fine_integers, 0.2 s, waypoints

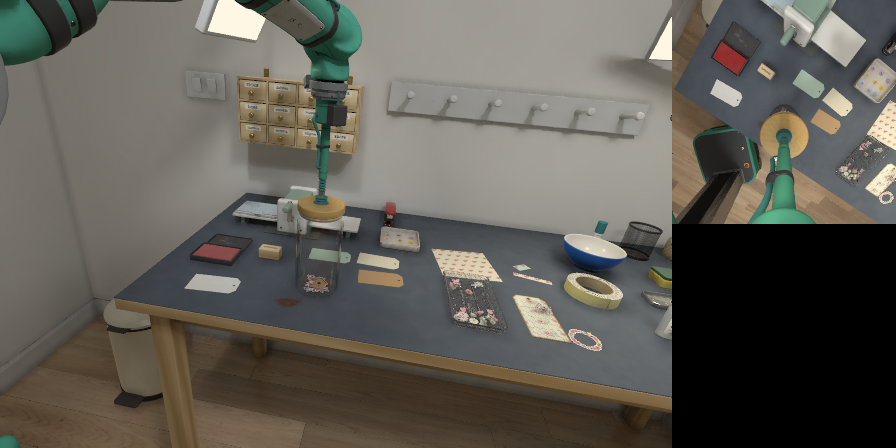R 398 -599 208, 0 0 -100, 0 -100 0, 0. Camera -168 -208 468, 72 -56 -41, -58 -81 8
39795,-59893,20754,-31393,-12,52,0

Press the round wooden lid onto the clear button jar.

39995,-59685,20749,-31384,-6,18,0
